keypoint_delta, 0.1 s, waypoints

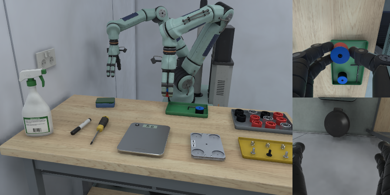R -212 426 1633, 0 100 0, -21 0 -98, 152, tips 0 -92 177, 15 90 178, -15 90 178. L 104 385 1107, -1 100 0, 14 1 99, 30, tips 0 27 177, 15 -25 178, -15 -27 178. Camera 496, 0 36 93, 100 0 0

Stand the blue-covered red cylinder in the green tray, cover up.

R500500500499499500499499500 L547523512500499487503500516t500486496i500509497m500511497
